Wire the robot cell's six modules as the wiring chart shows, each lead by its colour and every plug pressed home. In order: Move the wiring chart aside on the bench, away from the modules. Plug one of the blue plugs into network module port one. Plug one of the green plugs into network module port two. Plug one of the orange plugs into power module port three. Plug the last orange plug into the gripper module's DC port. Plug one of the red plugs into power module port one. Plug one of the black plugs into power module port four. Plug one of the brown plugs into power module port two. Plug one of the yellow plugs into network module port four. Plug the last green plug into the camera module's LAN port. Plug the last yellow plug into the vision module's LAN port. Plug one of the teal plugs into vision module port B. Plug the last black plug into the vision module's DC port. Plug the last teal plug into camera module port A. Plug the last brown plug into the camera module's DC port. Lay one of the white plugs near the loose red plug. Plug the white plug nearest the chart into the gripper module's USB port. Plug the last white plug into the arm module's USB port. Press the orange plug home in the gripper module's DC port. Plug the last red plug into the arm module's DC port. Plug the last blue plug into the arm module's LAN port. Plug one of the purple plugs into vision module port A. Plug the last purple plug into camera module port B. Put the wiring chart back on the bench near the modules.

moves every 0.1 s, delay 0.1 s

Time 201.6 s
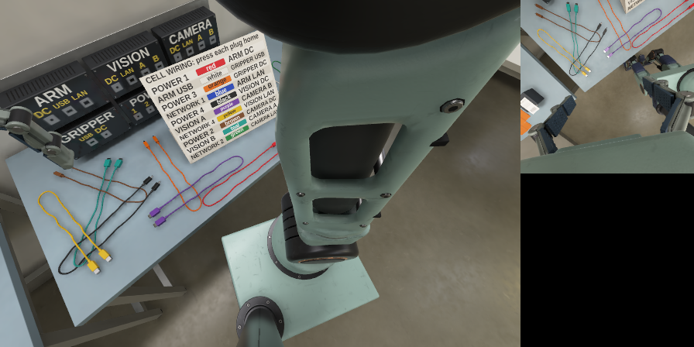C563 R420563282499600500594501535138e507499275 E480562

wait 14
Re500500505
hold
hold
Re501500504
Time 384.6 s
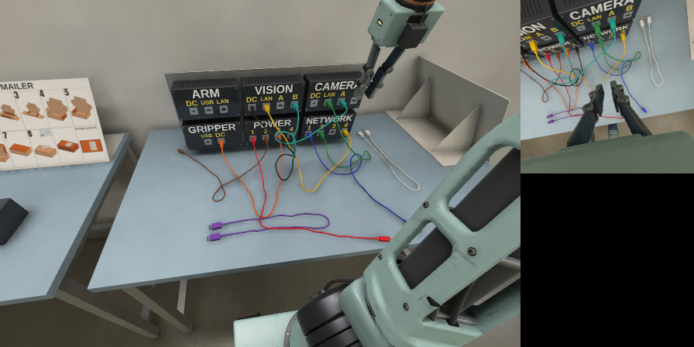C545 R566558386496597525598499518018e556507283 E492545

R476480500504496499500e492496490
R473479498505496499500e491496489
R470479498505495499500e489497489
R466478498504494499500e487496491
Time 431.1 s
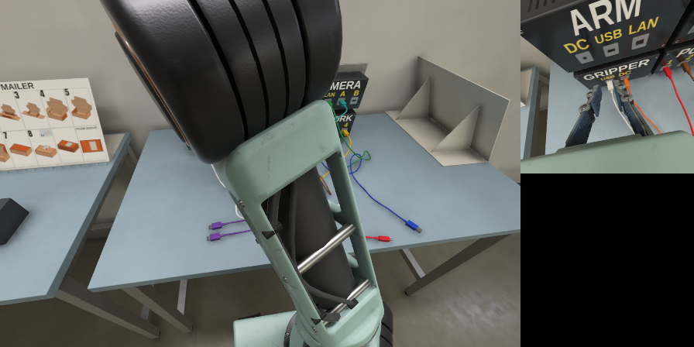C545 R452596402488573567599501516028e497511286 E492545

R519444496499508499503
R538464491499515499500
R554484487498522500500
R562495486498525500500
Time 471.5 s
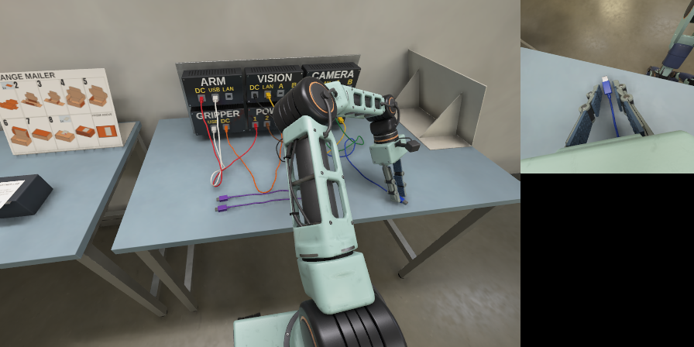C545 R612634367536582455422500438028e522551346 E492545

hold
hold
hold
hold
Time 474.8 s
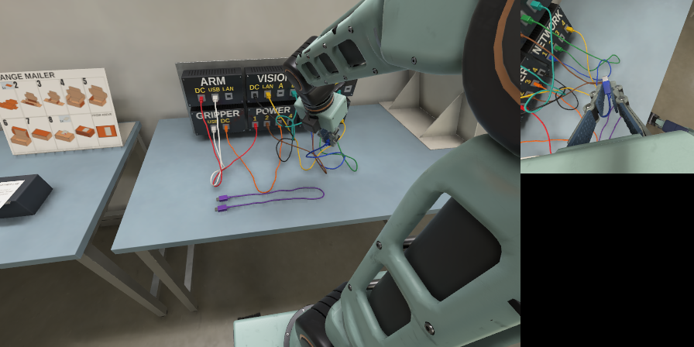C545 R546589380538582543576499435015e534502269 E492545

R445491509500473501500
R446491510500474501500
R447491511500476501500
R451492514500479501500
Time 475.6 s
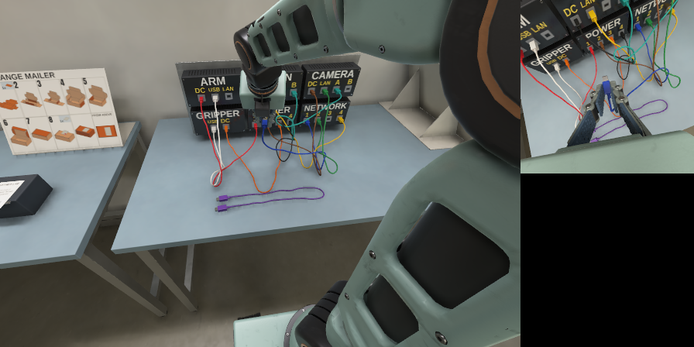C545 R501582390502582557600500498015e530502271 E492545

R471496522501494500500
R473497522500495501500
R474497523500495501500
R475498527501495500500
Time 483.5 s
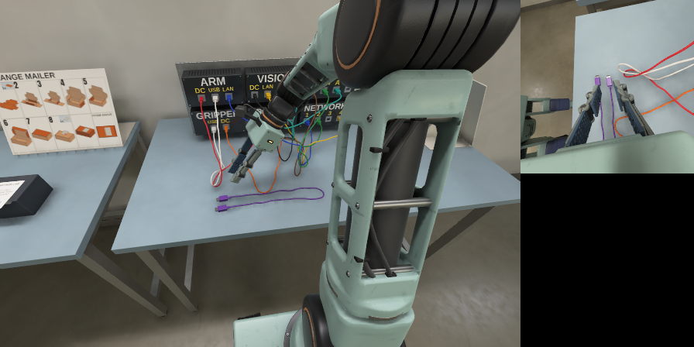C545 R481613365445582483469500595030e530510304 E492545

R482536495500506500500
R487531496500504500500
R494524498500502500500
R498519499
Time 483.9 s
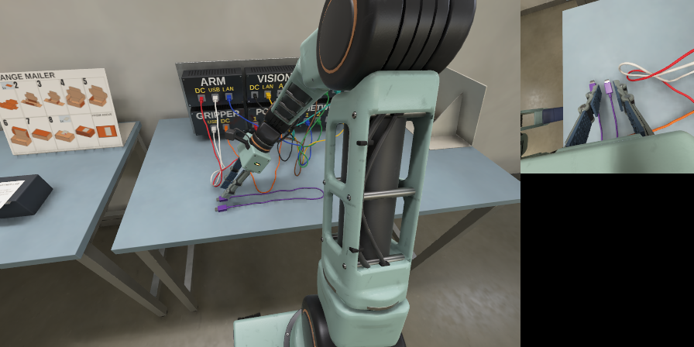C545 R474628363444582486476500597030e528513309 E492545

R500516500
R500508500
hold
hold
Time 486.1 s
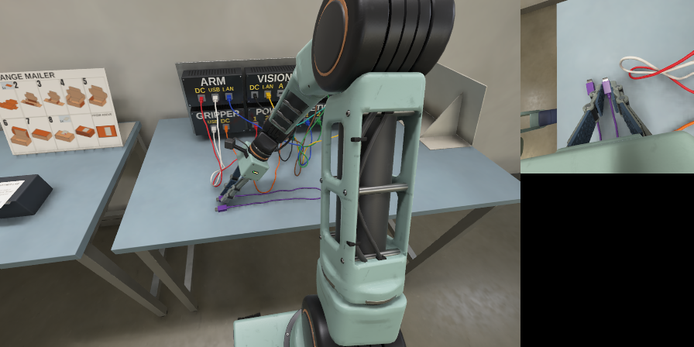C545 R473632362444582486477500597016e528514310 E492545

R518447514500514500500
R525444519499521500500
R528447523499526500500
R530448525500528499500
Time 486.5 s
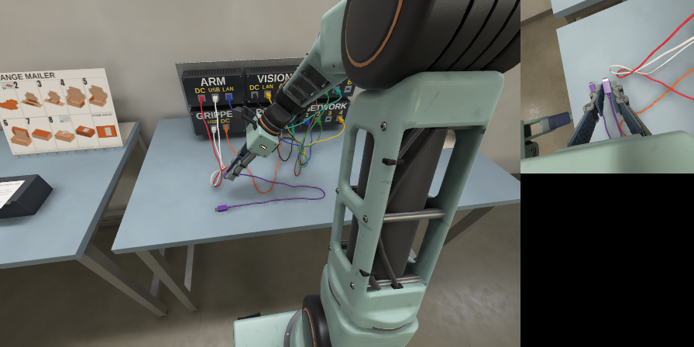C545 R481609368443582498497500600016e530507295 E492545

R531448527500528499500
R530451527500528499500
R530455531500529500500
R529468539500529500500
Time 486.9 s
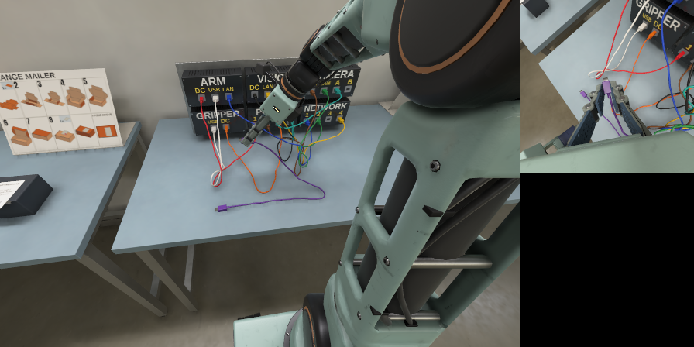C545 R495586380448583522539500592016e532503281 E492545

R528484549500529499500
R526496557500529499500
R525502560500529499500
R525506561501528500500
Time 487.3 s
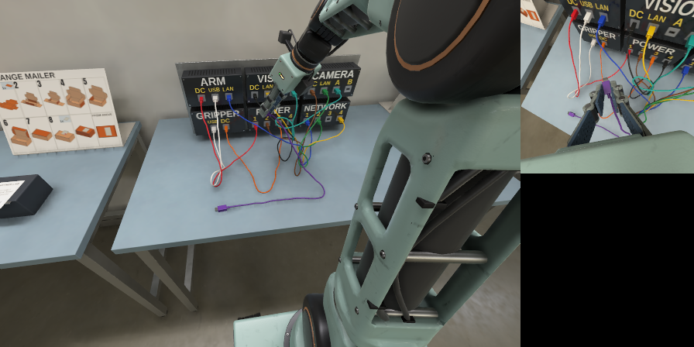C545 R507577400463583541574500567016e532504285 E492545

R524507562501528499500
R523507559501527499500
R521508554501525499500
R513515539501516499500
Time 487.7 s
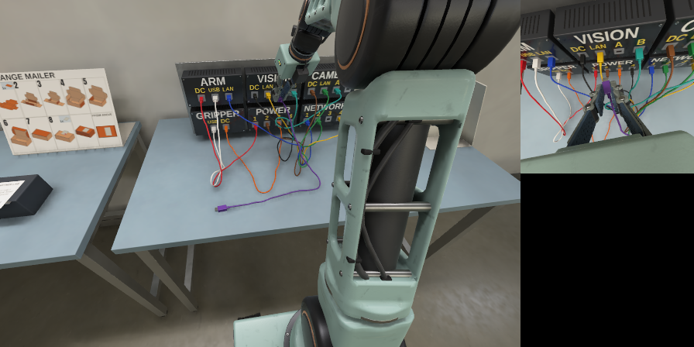C545 R517579427483584552595500530016e529510304 E492545

R504520521501507500500
R500514509
hold
hold
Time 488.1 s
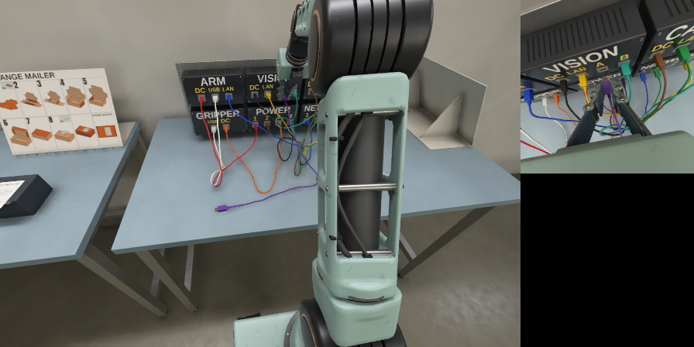C545 R521585439491583554599500515016e526516314 E492545

hold
hold
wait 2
R499501507502500500500
R498501513503500500500
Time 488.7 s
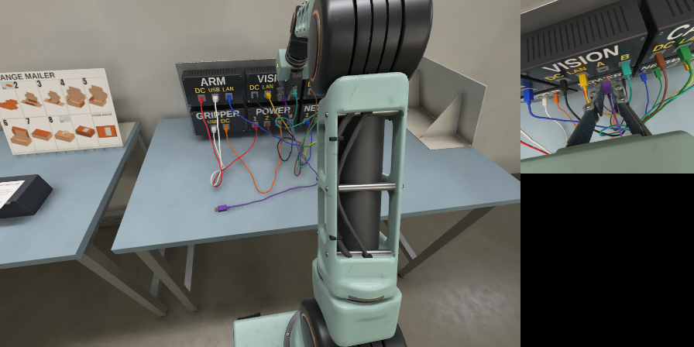C545 R521585439491583554599500515016e526516314 E492545

R498501513
R498500510
R499499509
R499500508
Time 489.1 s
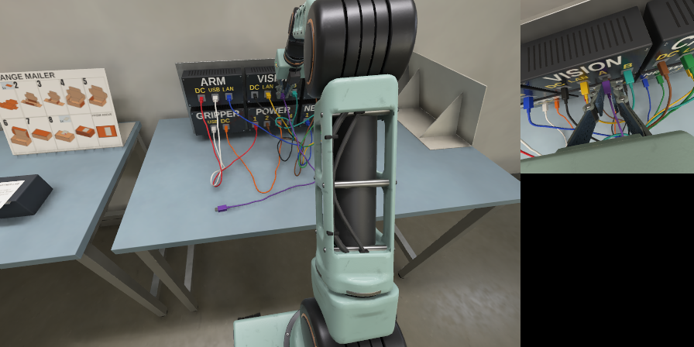C545 R520585444491582556599500515016e525518317 E492545

R499501507
hold
hold
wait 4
R498501510
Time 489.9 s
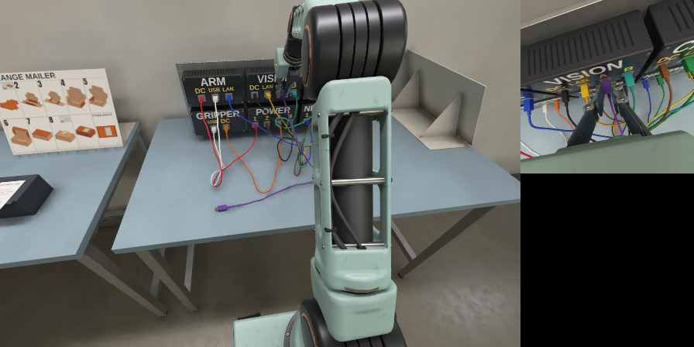C545 R520585445491583556599500515016e525520320 E492545

R498501515
R498501514
R498501510
R499501507
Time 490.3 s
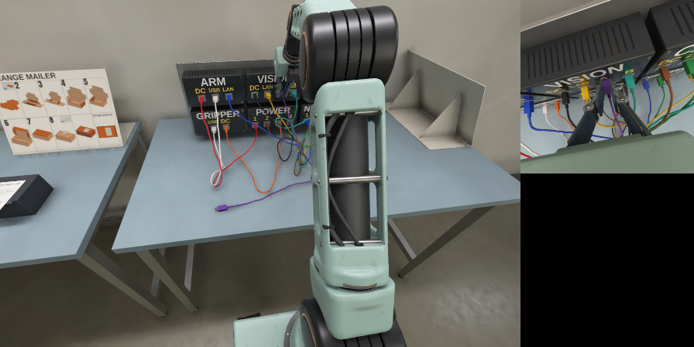C545 R519585447491583554599500515016e525522322 E492545

R499501503
hold
R499501503
hold
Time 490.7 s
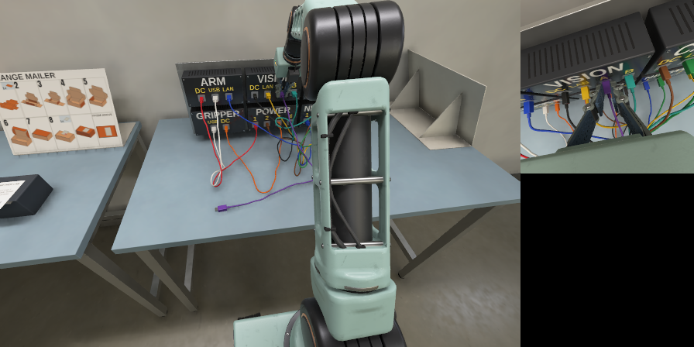C545 R519585446491582556599500515016e525520320 E492545

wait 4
R500500502501500500510
R500499500501500500512
R500495497
R500488490
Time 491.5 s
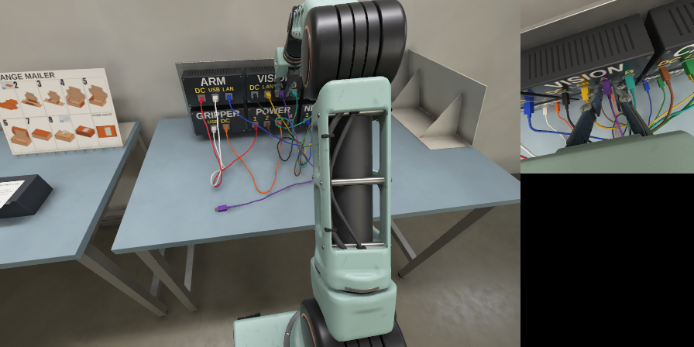C545 R520585446491582557599500515028e525520319 E492545

R499476478500496500500
R496468467500491500500
R490471457501483501500
R483481453502475501500
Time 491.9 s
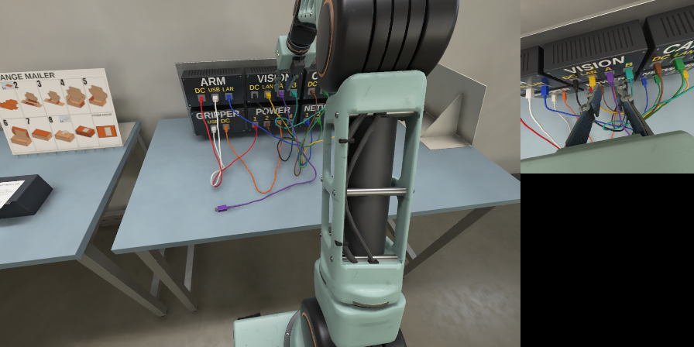C545 R518574435486581556597500525028e527514310 E492545

R479493452502472501500
R478504452501471502500
R478517452501471502500
R480527452501472502500
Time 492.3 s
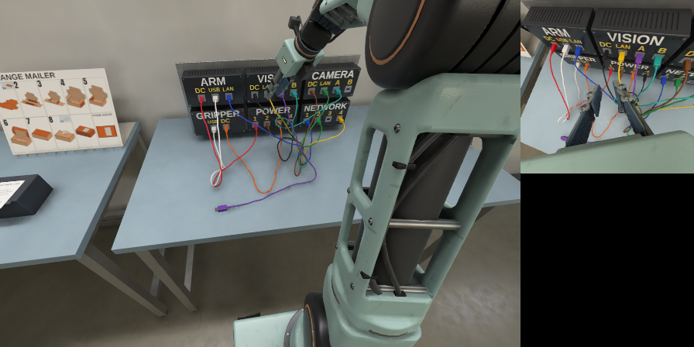C545 R510573414463579549579499562028e533506294 E492545

R479533451500471502500
R479534453500471503500
R479536451500471503500
R479535450500471502500
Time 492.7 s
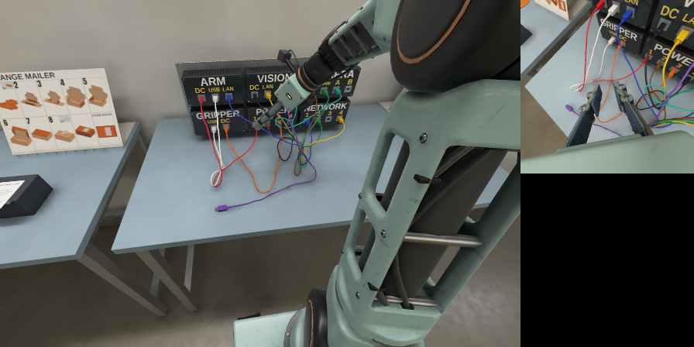C545 R501587392443577530546499589028e535505289 E492545

R480534451500471502500e499503510
R480534452499472503500
R480534452499472503500
R483531456500474502500
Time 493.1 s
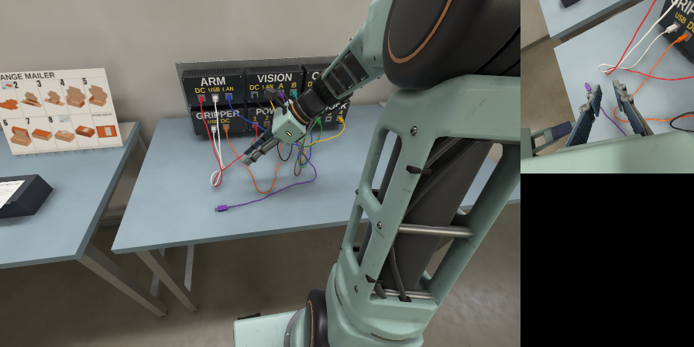C545 R492602370433575503504500600028e535506292 E492545

R486525464499479502500
R491517476499486501500
R496508488500493500500
hold
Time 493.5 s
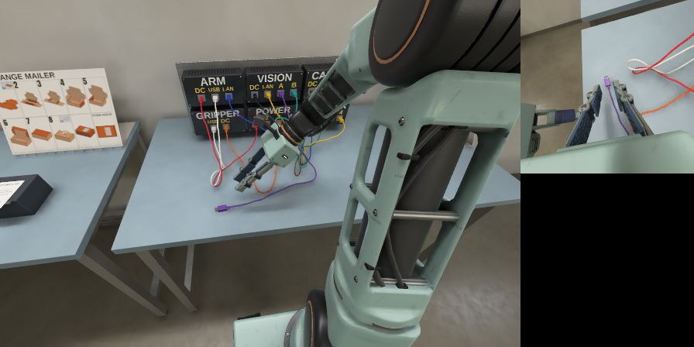C545 R487612357433573485477500597028e536508298 E492545

R500500500
R500500501499500500500
hold
hold
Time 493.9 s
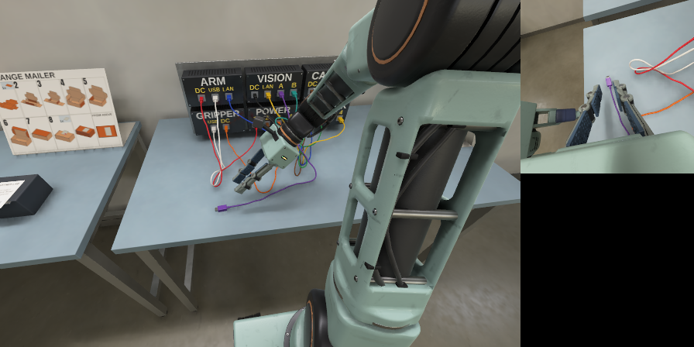C545 R487612356434573484476500597028e535508298 E492545

hold
R490512497500500500503
R480524495500499500500
R473532493
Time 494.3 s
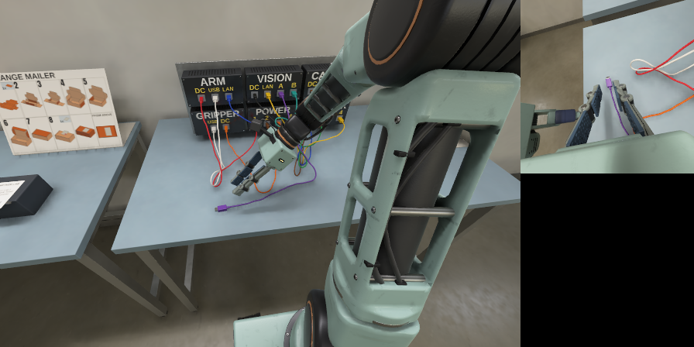C545 R484616356434573483476500597030e535508299 E492545

R473533493500499500500
R481530494
R491525497
R498519499
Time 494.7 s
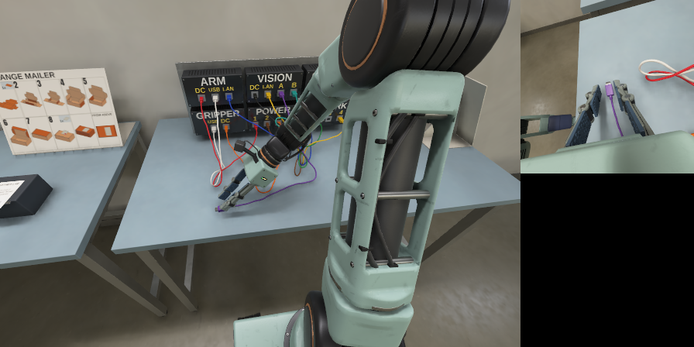C545 R475629353434573482474501597031e534513308 E492545

R499515500
R500508500
hold
hold
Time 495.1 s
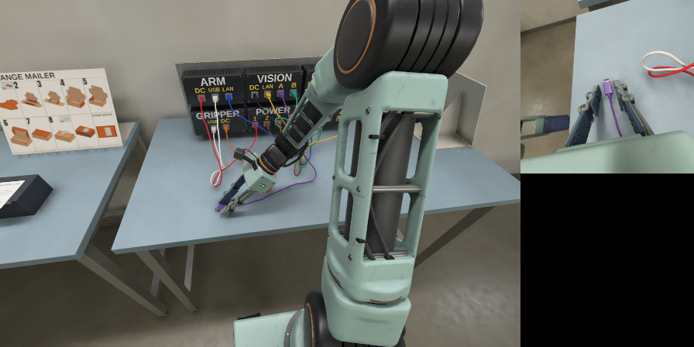C545 R474634353433573482474500597031e534515313 E492545

R500502500500500499500
hold
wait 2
R501501501
R502500501500500500490
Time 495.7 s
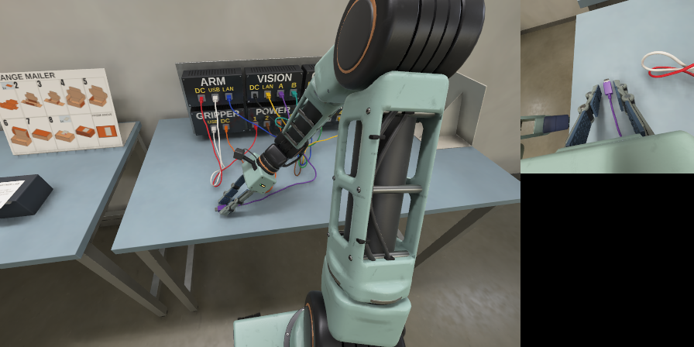C545 R474634353434573483474500597031e534515312 E492545

R502500501500500500490
R501500501500500499470
R500500500
R500500500500500500500
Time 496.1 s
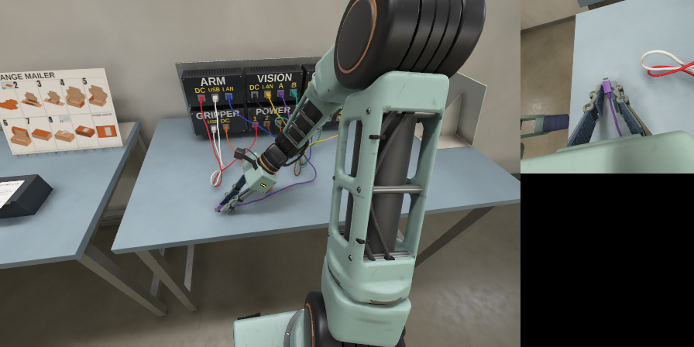C545 R475634353434573483474500597017e534515312 E492545

hold
hold
hold
R504486501
R510470502500501500500
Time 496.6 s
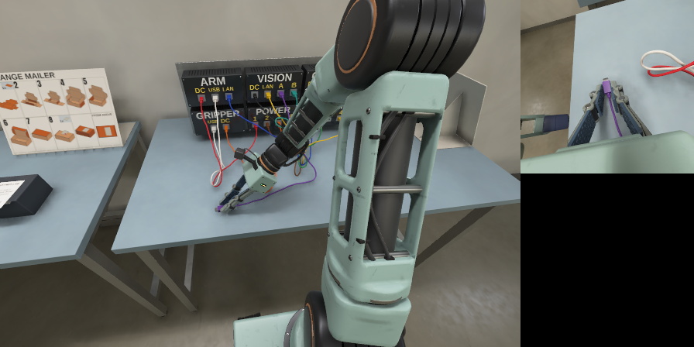C545 R475634353434573483474500597016e534515312 E492545

R521460506500507499500
R530458510500514499500
R539459514499521499500
R545460517499526499500
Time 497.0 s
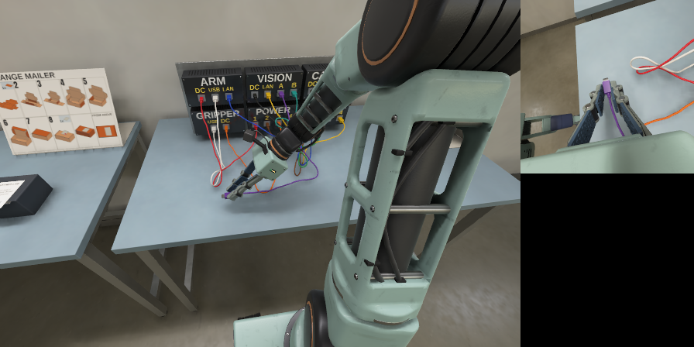C545 R483619356433574491485499599016e535508298 E492545

R548462519500528499500
R548464519500528498500
R549467521499527498500
R552469524499527499500
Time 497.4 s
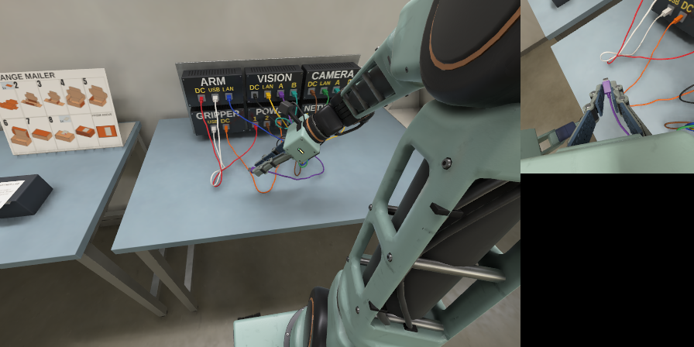C545 R504601364436575518527500596016e534503278 E492545

R552475525499525500500
R554479527500523500500
R556484529501522500500
R556488529501521500500
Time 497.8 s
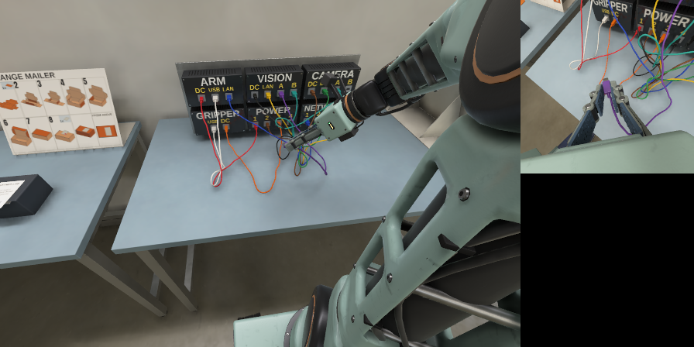C545 R527589375448576540561501579016e534502272 E492545

R557489530501520500500
R556490530501519500500
R557490531502520500500
R555490530502519500500
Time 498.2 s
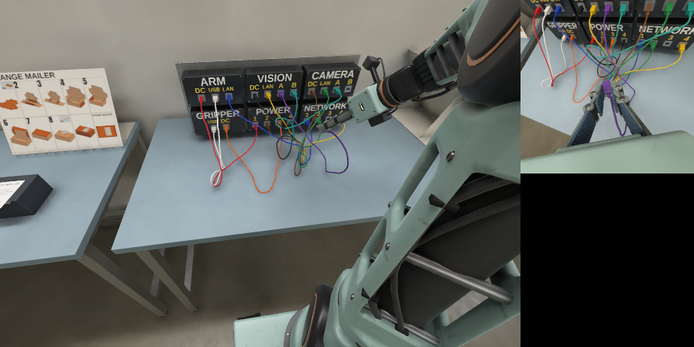C545 R552584389462575554582501557016e538503279 E492545

R552490534502518499500
R549492540501517499500
R541495548501515500500
R532498554502512500500
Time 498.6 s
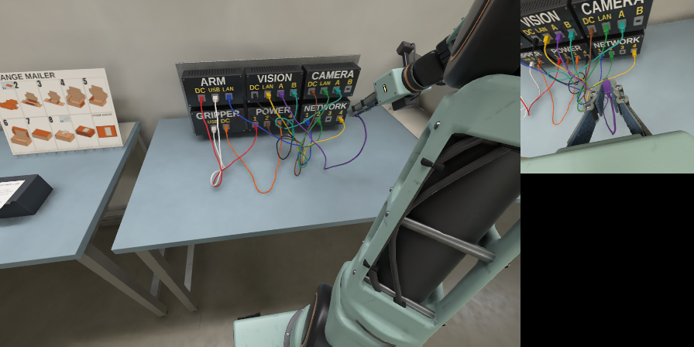C545 R576579404478574563595500532016e544506290 E492545

R521500560502509499500
R514502563501506499500
R509504563501505499500
R507507558502504499500
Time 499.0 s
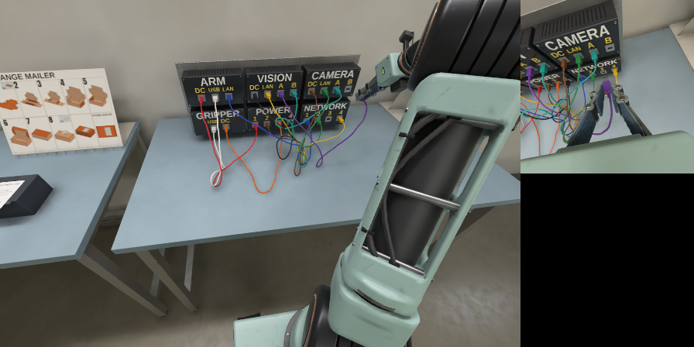C545 R586579429487574566598501519016e550516309 E492545

R502513541
R499518522
R498512509501500500500
hold
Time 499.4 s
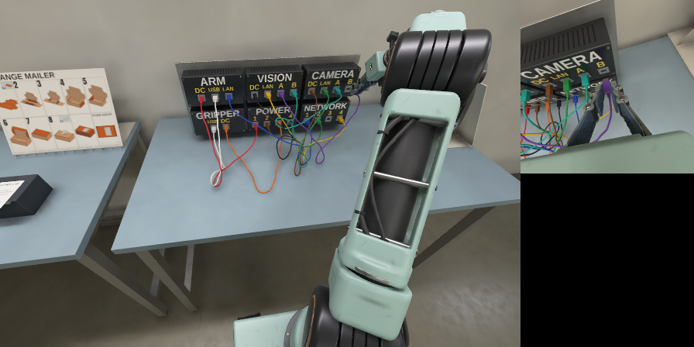C545 R588584448490573567599500515016e554527324 E492545

R499500500500500500500
hold
R499501500
hold
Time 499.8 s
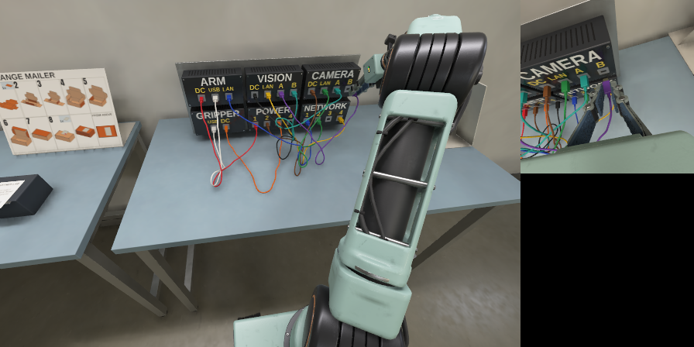C545 R588585448490573567599500515016e554527324 E492545

hold
hold
hold
hold
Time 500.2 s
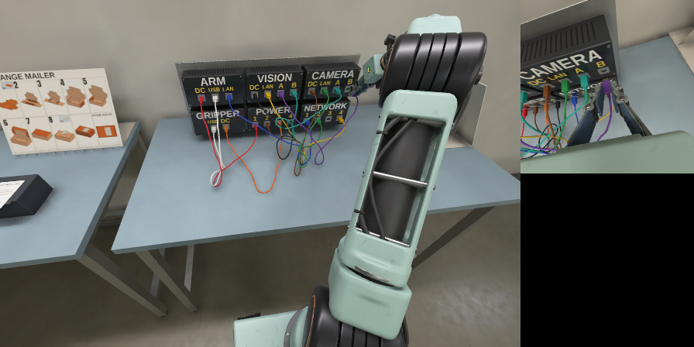C545 R588585448490573567599500515016e554527324 E492545

R499500507500499500500
R499500513
R499501514499499500500
R498500510
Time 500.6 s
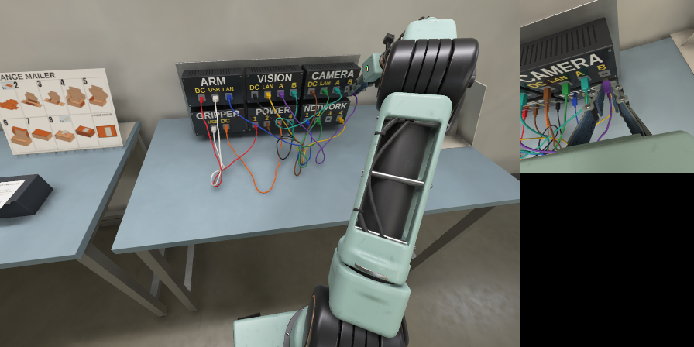C545 R588585451489574567599500516016e554530327 E492545

R498499509
R498500508
R499500507
hold
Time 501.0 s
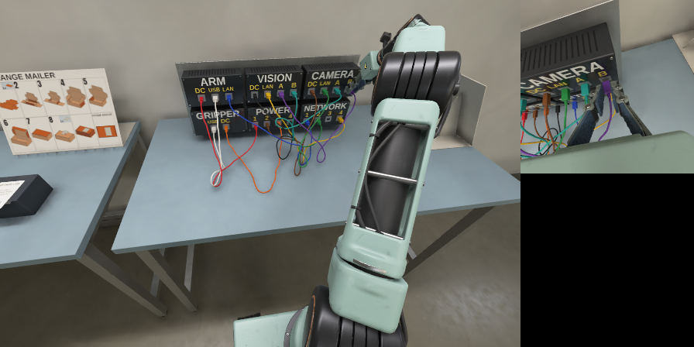C545 R587585454489575566599500517016e555534331 E492545

hold
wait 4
R498500511
R498500515
R498501514
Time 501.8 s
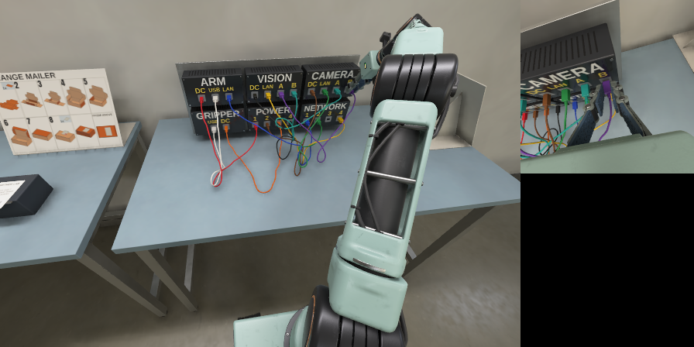C545 R587585455489575565599500517016e556536332 E492545

hold
R499501507
R499501503
hold
